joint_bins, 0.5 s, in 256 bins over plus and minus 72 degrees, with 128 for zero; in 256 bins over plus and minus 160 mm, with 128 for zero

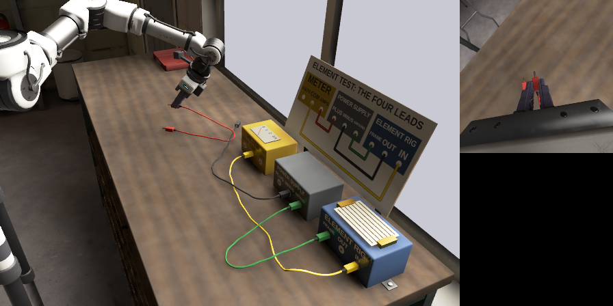R joints -48 105 111 92 -99 -104 10, 702 150 85, -38 43 -82, 75 66 0, 12. Torso joints 646. Base. Camera 221 -979 671, 43 72 -54, 85 -52 0

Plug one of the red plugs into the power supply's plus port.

143 135 120 147 132 127 136 0 128 128 128 128
